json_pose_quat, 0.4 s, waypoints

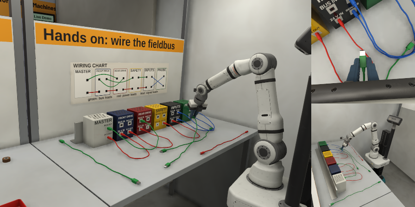R 564 -168 117, 39 -27 -88, -57 -82 0, 14. Base. Camera -142 1169 510, 59 -78 -21, -79 -61 6
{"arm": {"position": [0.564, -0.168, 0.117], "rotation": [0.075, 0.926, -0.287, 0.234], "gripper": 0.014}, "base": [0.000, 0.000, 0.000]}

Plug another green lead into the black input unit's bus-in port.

{"arm": {"position": [0.662, -0.187, 0.105], "rotation": [0.021, 0.968, -0.064, 0.243], "gripper": 0.000}}
